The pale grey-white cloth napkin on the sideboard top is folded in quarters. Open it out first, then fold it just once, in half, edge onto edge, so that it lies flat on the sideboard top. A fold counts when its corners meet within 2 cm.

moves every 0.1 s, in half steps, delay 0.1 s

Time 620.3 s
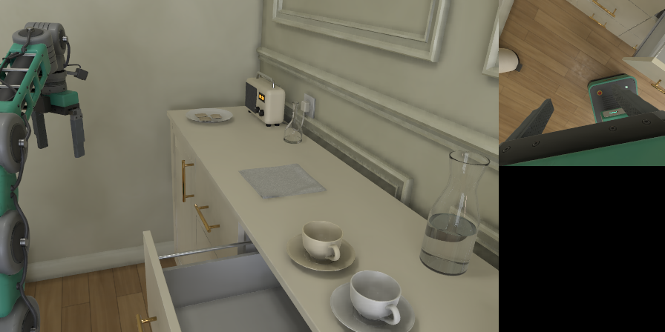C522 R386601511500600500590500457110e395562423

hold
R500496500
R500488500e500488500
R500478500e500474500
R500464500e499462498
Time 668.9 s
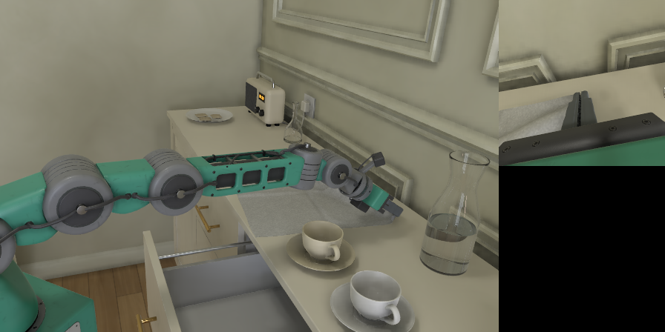C522 R600630499576556533540500408002e466582434

R513500479
R508500488
hold
hold
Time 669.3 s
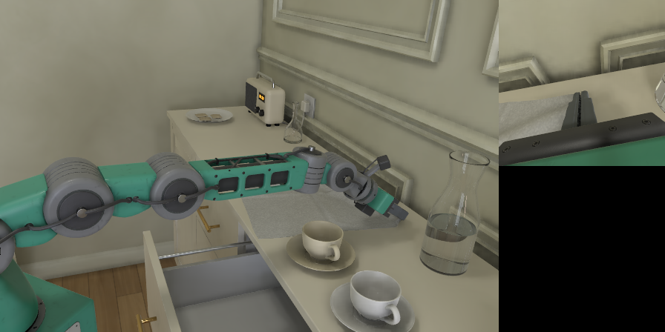C522 R602630496576556533539500408002e467583432

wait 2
R502502495
R504504489
R504504485
R503502488
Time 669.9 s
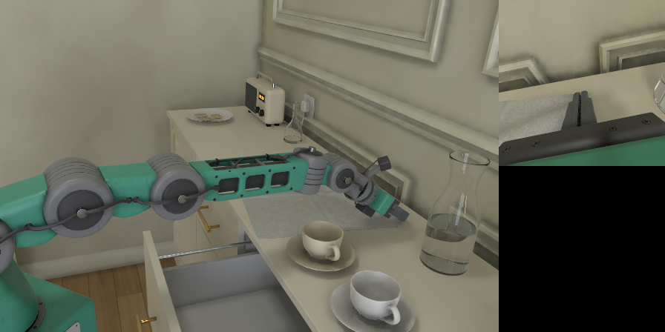C522 R602631495576556533539500408002e467583432

R503500492
R501502497
hold
hold
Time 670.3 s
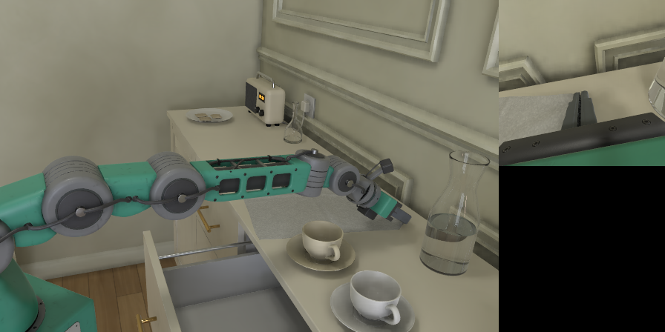C522 R603632493576556533539500408002e468582431

hold
R500500500500500500522
hold
hold
hold
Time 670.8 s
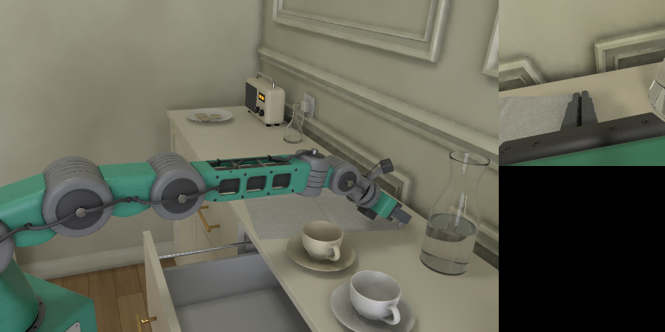C522 R603631493576556533539500408008e468582431

hold
hold
R498494501
R498482501
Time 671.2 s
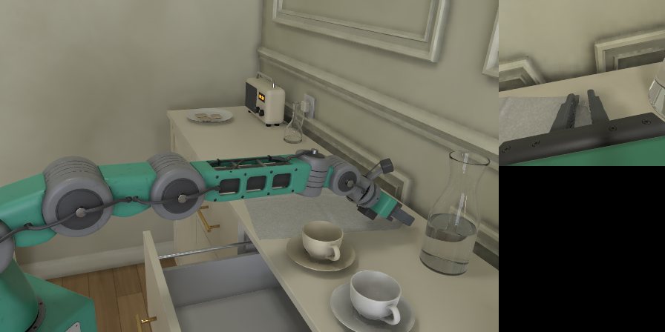C522 R603631493576556533539500408024e468582431

R497472499
R497470499
R497474499
hold
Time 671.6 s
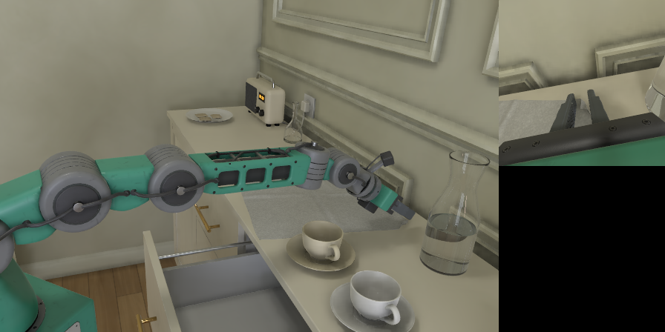C522 R602626493576556533539500408024e467579431

hold
hold
hold
R502506499500500500514
R504512498500498500500
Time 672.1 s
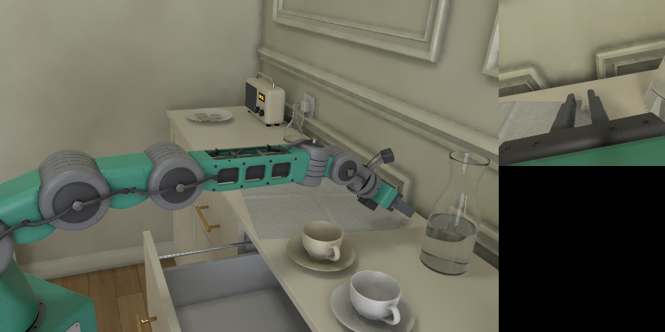C522 R602625493576556533539500408024e467577430

R504518498500496500500
R502516499500496500500
R501516497
R502516499500498500500
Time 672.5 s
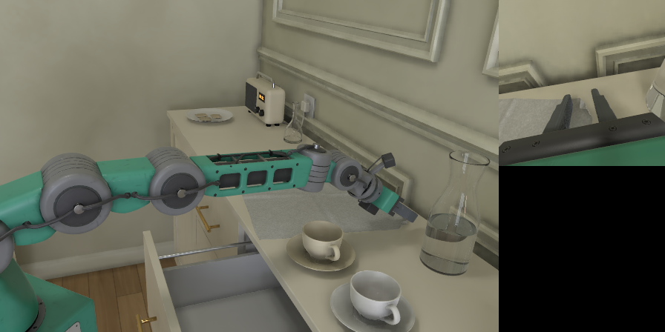C522 R603628493576556534541500409038e468580430

R502518499
R502516499
R500516500
R500516500
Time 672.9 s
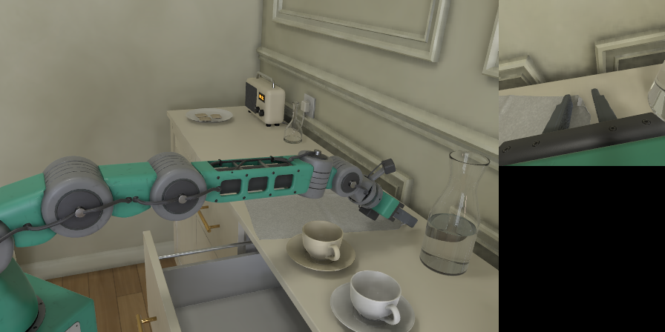C522 R603632493575556535542500409038e468582430

hold
hold
R500502500500500500497
hold
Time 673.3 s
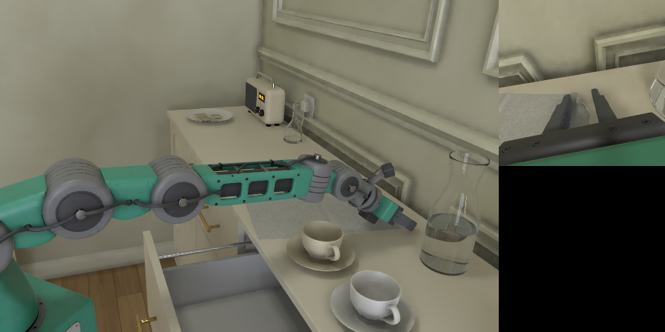C522 R603634493575556535542500409038e468584430

hold
R500502500500500500497
hold
R499500498500500500497
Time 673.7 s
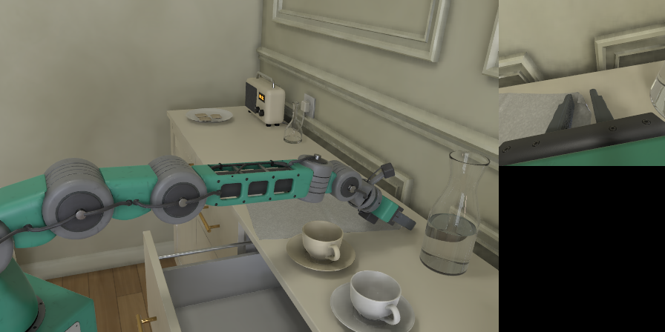C522 R603634493575556535542500409032e468584430

hold
R500502500500500500497
hold
R500500500500500500497
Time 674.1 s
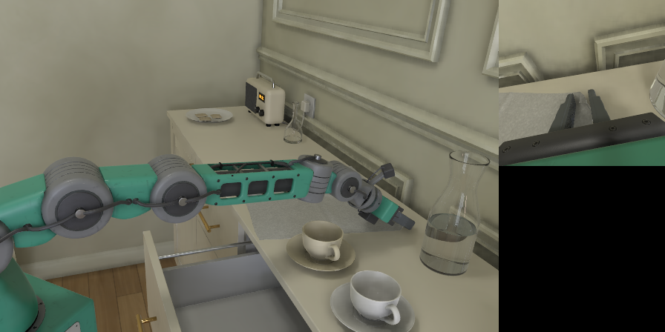C522 R603634493575556535542500409026e468583429

hold
R500502500498500501497
hold
R500502500500500500497
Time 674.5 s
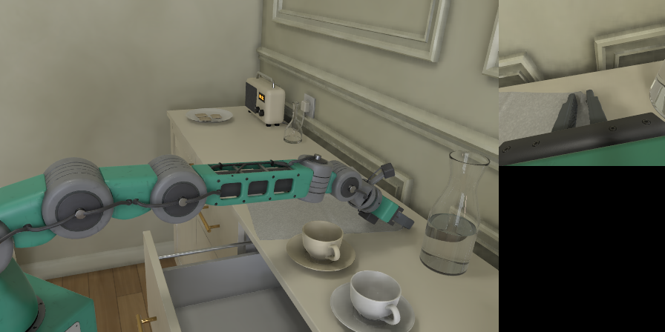C522 R603634493575556535542500409020e468583429

hold
R500500500500500500497
R500500500
R500502500500500500497
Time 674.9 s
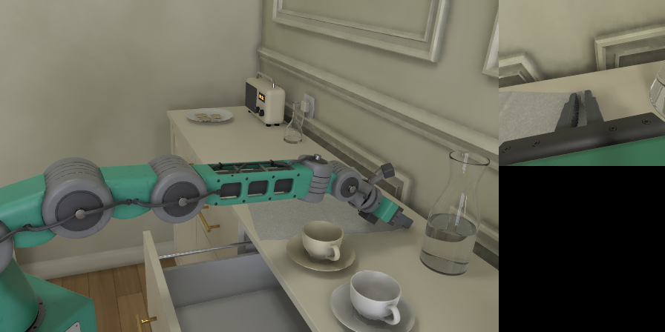C522 R603634493575556535542500409014e468583429

hold
R500502500500500500497
hold
R500502500498500501497
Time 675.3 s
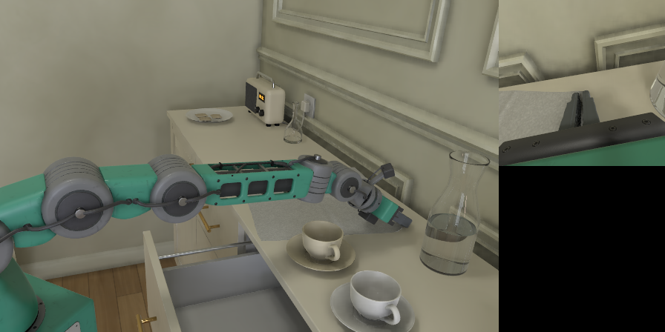C522 R603634493575556535542500409007e468583429

hold
hold
R498498501
R495486504500498500500
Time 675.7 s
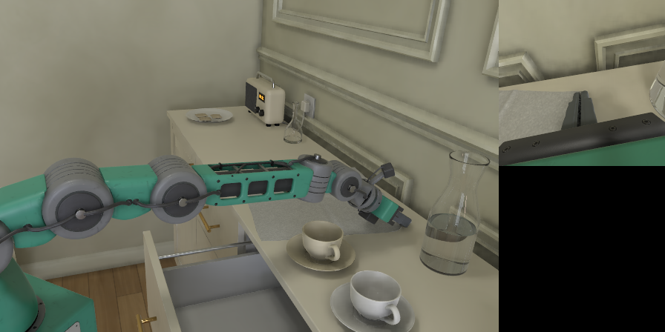C522 R603634493575556535542500409002e468584430

R489470509
R479456516500496500500
R472454521500494500500
R481472515
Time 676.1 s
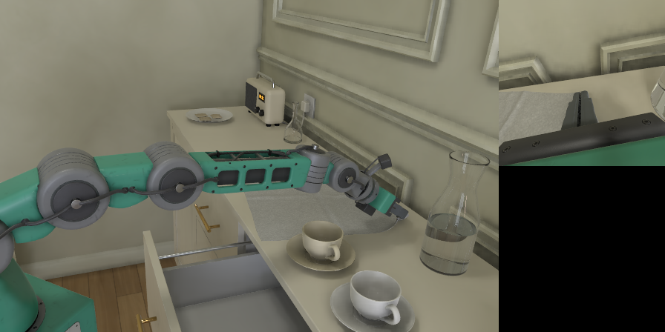C522 R601629494575556536543500410002e467577430

R492490506
hold
hold
hold
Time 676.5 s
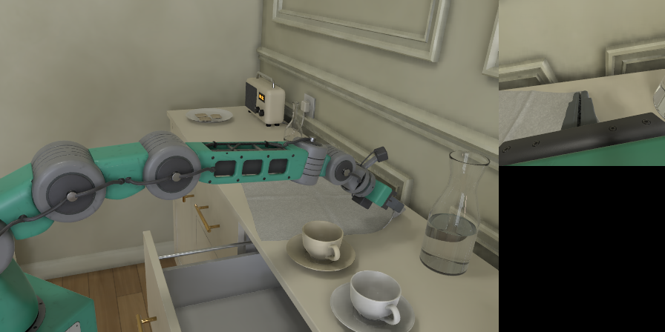C522 R598625496574556537545500411002e465572430

hold
R481482511496490511500
R461466522491480519500
R447458528487474519500
R441470531484472518500
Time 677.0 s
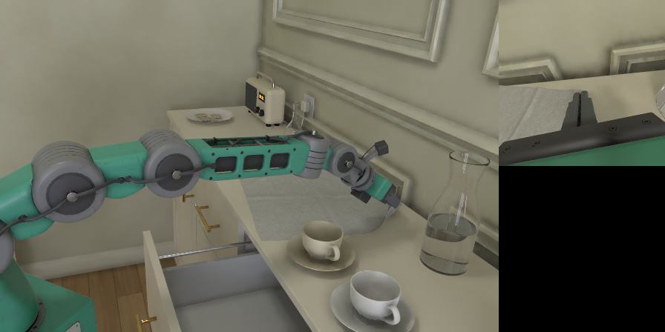C522 R596623498570560539549500413002e466571429

R437476535484474514500
R437482535485474511500
R436484537485474511500
R436490537486476508500
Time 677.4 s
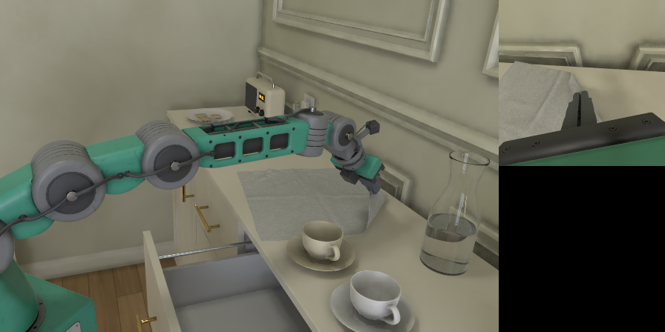C522 R583616505554572544566497425002e465567430

R436492537485476507500
R432488535487476506500
R434494534487476506500
R433496532485476507500
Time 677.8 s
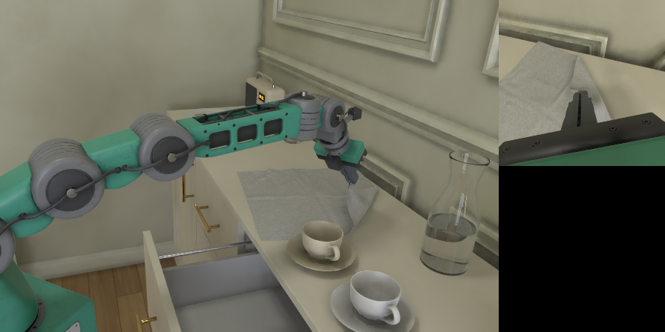C522 R570614513543578545577494437002e463564433

R432500528485476507500
R432506528485476507500e488500512
R432514524485476507500
R433518526485476505500
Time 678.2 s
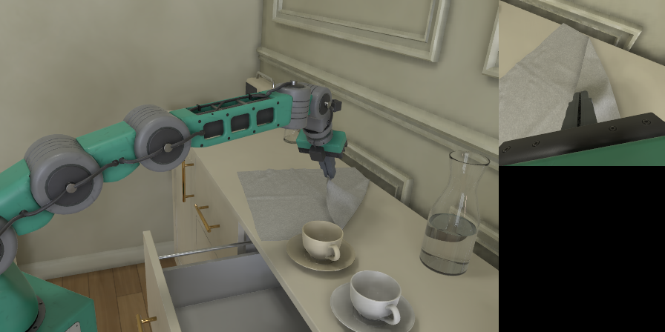C522 R558614519534584543586492450002e460562435

R434522523485476505500
R433526521485476507500
R434528519485476507500
R433526517485476507500
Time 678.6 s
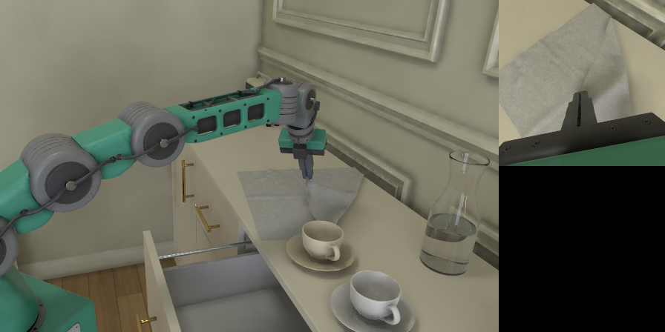C522 R543619524522590538594490468002e457561439

R429522512485476505500
R429520508485474505500
R428510501486474504500
R427504498485474505500
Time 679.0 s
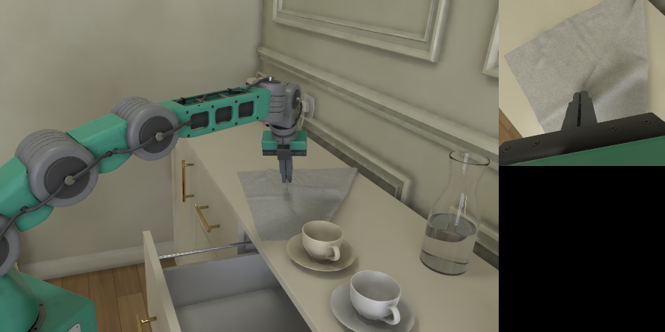C522 R529623527513594532599491486002e454559442

R428492495484476503500
R428488491482476504500
R433480486484474503500
R436480478487472506500
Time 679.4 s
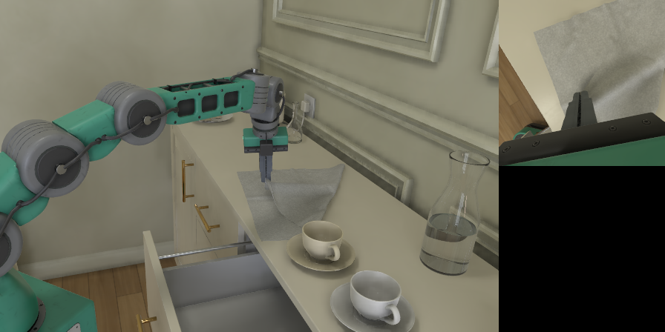C522 R514623526506597523600493504002e448553443

R453478464503474512500
R472482451515478515500
R489490461516486512500
R495496483
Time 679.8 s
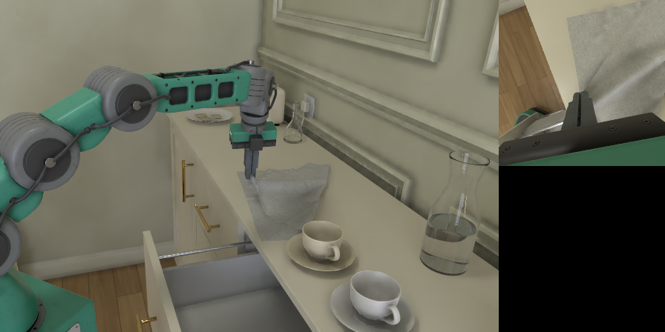C522 R505619520497597524598498522002e446545438

R497502499
hold
hold
hold
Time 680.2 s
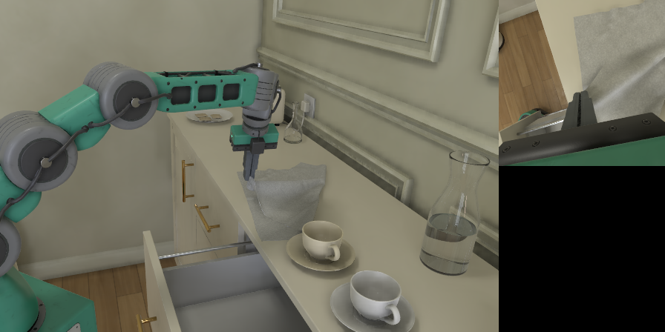C522 R504618518494596527597499524002e447544435

hold
R496506502501486497500
R491510504502470495500
R488514503501462493500
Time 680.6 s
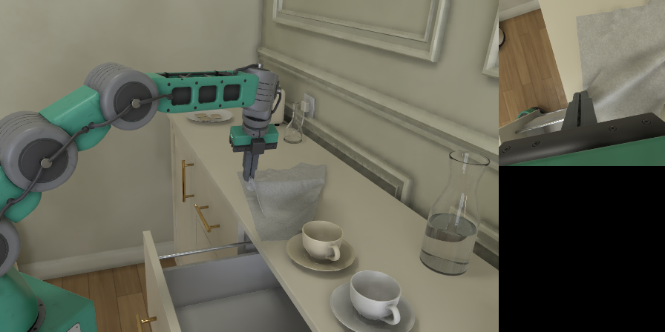C522 R503619518493596527595498531002e447544435

R488514503501462493500
R488514503503462492500
R488514503503462492500
R490512502503462492500
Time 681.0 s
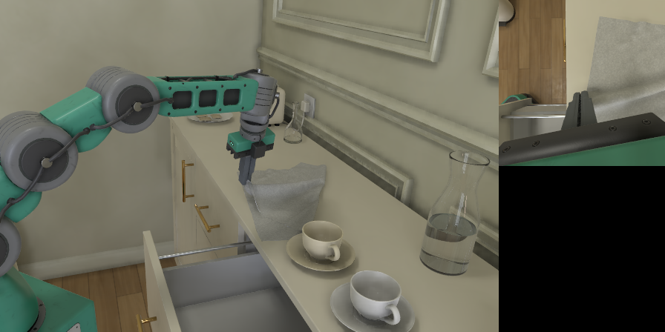C522 R501622519491596526583493555002e447545436

R490512502503462492500
R491514500503462492500
R491514500505464491500
R491514500505464491500
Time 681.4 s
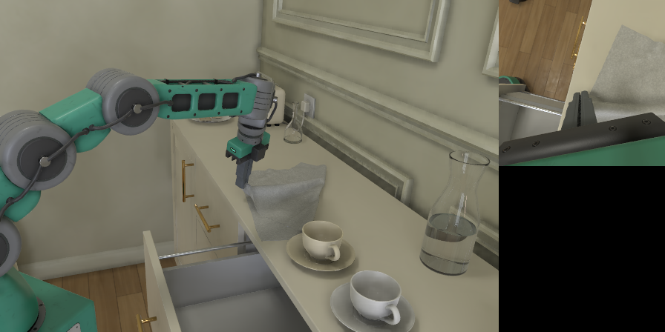C522 R499624519489596525565487575002e447546437

R491514500504462489500
R493512499502462490500
R492512497503462492500
R492514497503462492500
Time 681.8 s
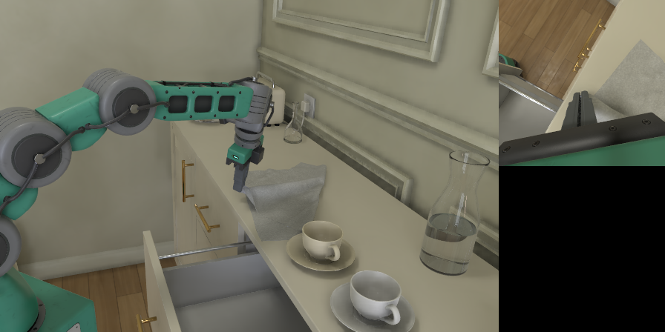C522 R498627519489596525545482587002e445546436

R492514497505464491500
R491512495505464491500
R491512495505462491500
R491512495505462491500
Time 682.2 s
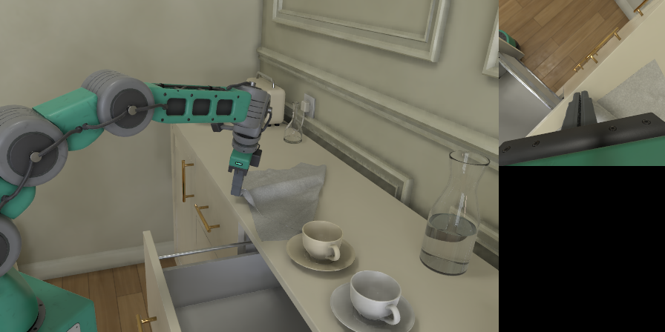C522 R496630518488596525516477596002e445547436

R490510493504464489500
R490506478501466487500
R491500460499470483500
R497496444496478480500
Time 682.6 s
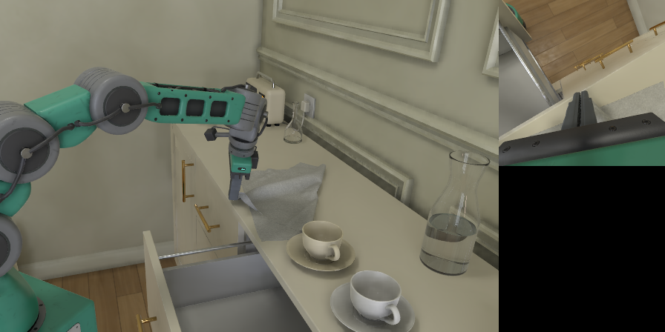C522 R494632515490597524490475596002e442546434

R505492432491486480500
R510488430489494481500
R513488435491498480500
R509490457493500485500
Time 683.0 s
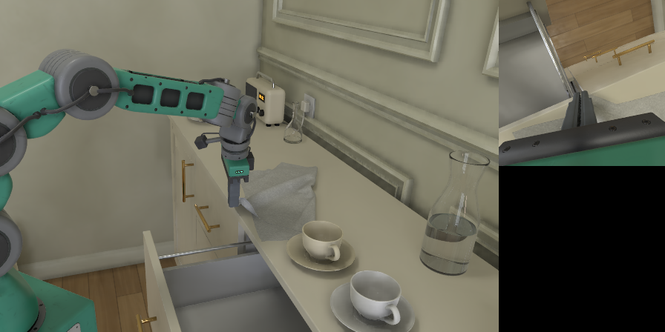C522 R495630502501598519478482596002e433537427

hold
R503500497497500499500
hold
hold
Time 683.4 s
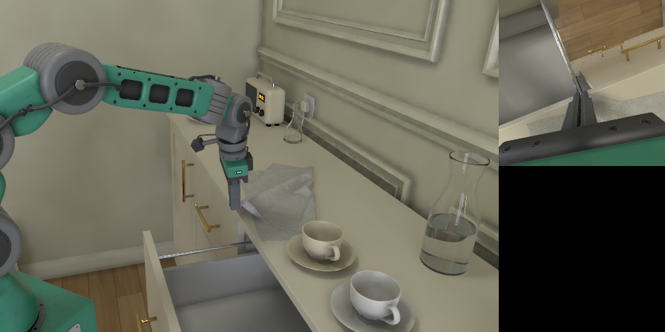C522 R496629498505598517477485596002e429535424

R505512496491494510500
R508522488482488519500
R515522476477482523500
R519510463479480522500
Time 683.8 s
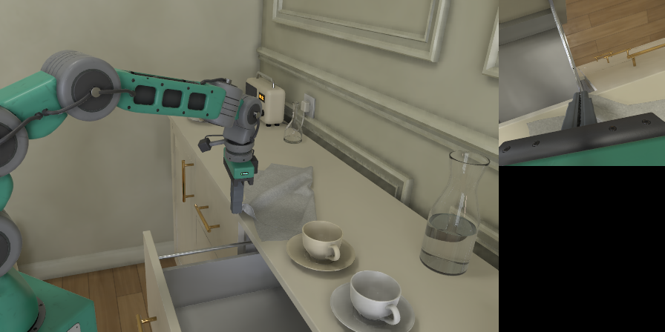C522 R497632496496600509473490596002e433538428

R524500450480480520500
R528498444483482516500
R529490448491488509500
R532482455
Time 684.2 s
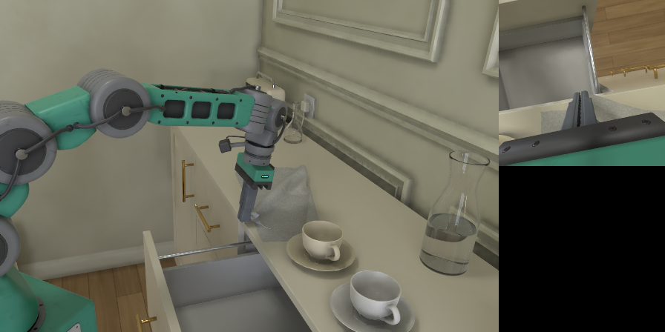C522 R502632487483598495461498592002e444546431

R536468468501498497500
R539458478501500493500
R536450488502500490500
R535446491501502488500
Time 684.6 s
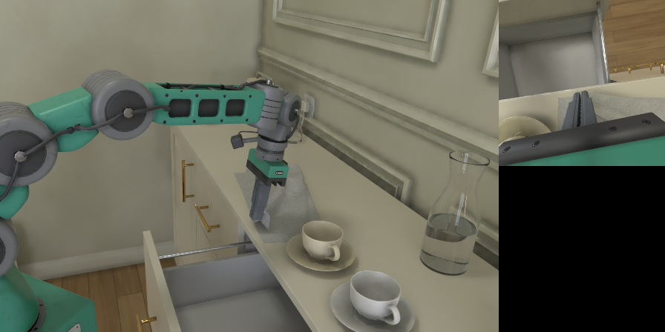C522 R509625480486599496460498592002e446545428

R537448494503502488500
R534450498503502488500
R522468499503502492500
hold
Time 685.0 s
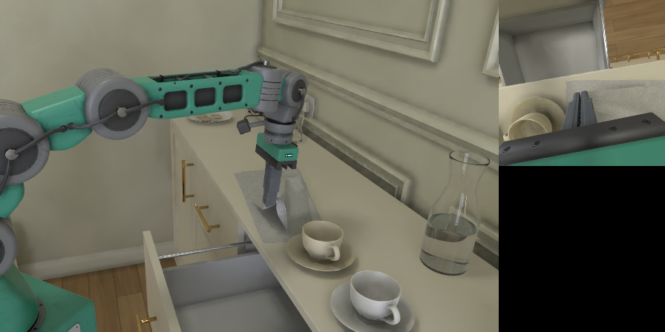C522 R516615479494600498461499592002e445545426

R502498499499500498500
hold
R498498501
hold
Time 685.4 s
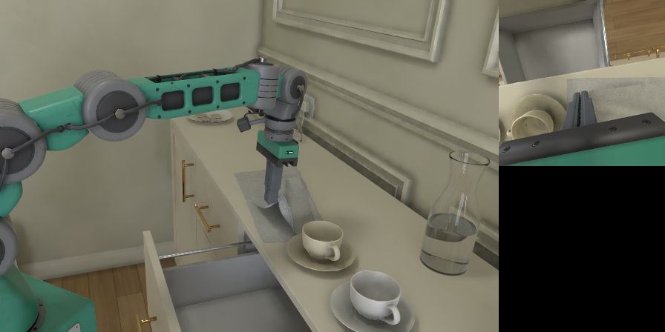C522 R516614479495600498461500592002e444545426

hold
hold
R490522491503500501500
R479546483505502502500
R476560476504504505500
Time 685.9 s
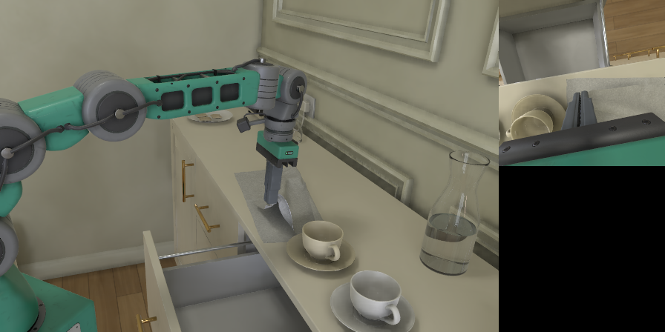C522 R516616479495600499461499592002e443545426

R481560478502506505500
R490558483500508504500
R497550484500510504500
R506538484502510504500
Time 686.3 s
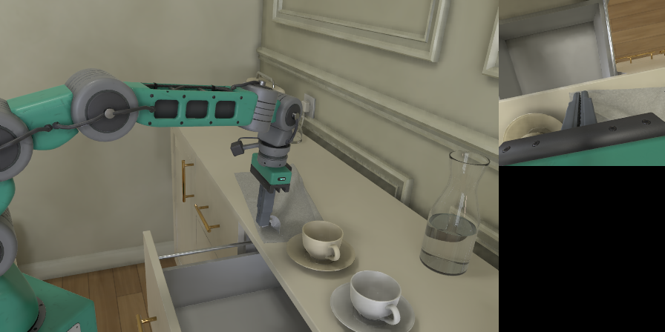C522 R512628474492600501465496594002e442545423

R512524488501510502500
R510510493
R504502498500502500500
R502500499
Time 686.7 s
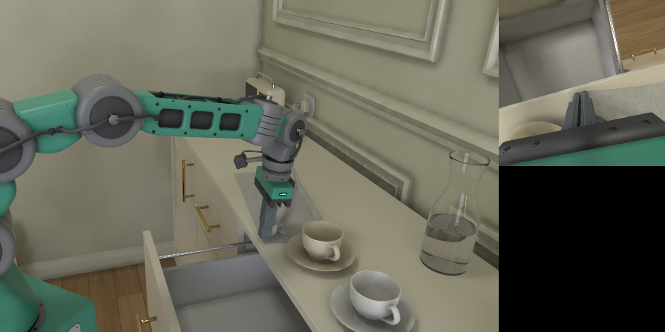C522 R513634472490599502471496596002e444546422

hold
hold
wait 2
R493502494
R488502488
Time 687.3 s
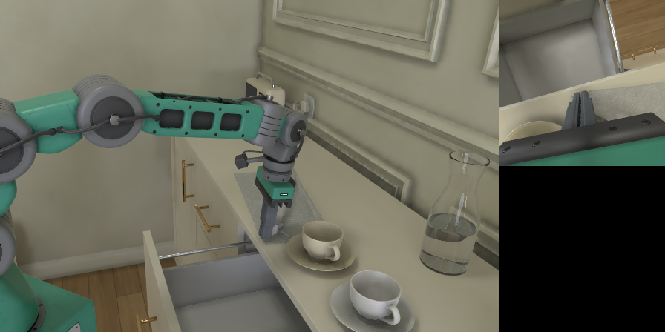C522 R513634472490599502471495596002e444546422

R486504484
R488506488500500500522
R492506492
hold
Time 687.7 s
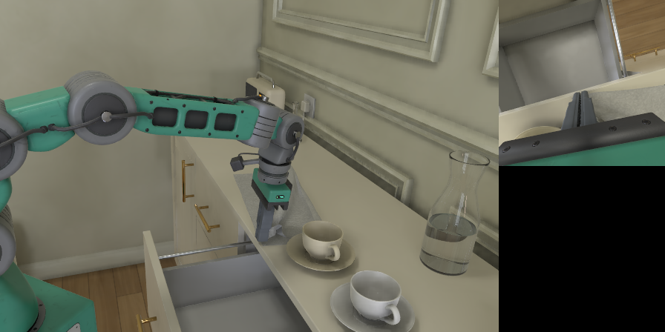C522 R511634469490599502471495596002e441544420

hold
hold
hold
hold
